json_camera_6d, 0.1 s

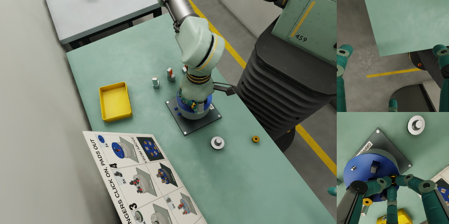R 83 -26 621, 6 44 90, -73 63 -26, 9, tips 0 -11 145, 12 7 146, -12 5 146. L 415 219 391, 6 43 90, -73 -60 34, 142, tips 0 82 147, 71 -41 147, -71 -41 147. Base. Camera 689, -6 -43 -90
{"right": {"position": [0.083, -0.026, 0.621], "rotation": [0.679, 0.642, -0.356, -0.732, 0.630, -0.259], "gripper": 0.009, "thumb": [0.000, -0.011, 0.145], "index": [0.012, 0.007, 0.146], "middle": [-0.012, 0.005, 0.146]}, "left": {"position": [0.415, 0.219, 0.391], "rotation": [-0.684, 0.676, -0.276, -0.727, -0.598, 0.337], "gripper": 0.142, "thumb": [0.000, 0.082, 0.147], "index": [0.071, -0.041, 0.147], "middle": [-0.071, -0.041, 0.147]}, "base": [0.000, 0.000, 0.000]}

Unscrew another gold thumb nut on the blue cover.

{"right": {"position": [0.083, -0.025, 0.625], "rotation": [0.902, 0.359, -0.238, -0.426, 0.826, -0.369], "gripper": 0.000, "thumb": [0.000, -0.003, 0.142], "index": [0.001, 0.000, 0.139], "middle": [0.001, -0.001, 0.139]}, "left": {"position": [0.415, 0.219, 0.391], "rotation": [-0.684, 0.676, -0.275, -0.727, -0.598, 0.338], "gripper": 0.142, "thumb": [0.000, 0.082, 0.147], "index": [0.071, -0.041, 0.147], "middle": [-0.071, -0.041, 0.147]}, "base": [0.000, 0.000, 0.000]}
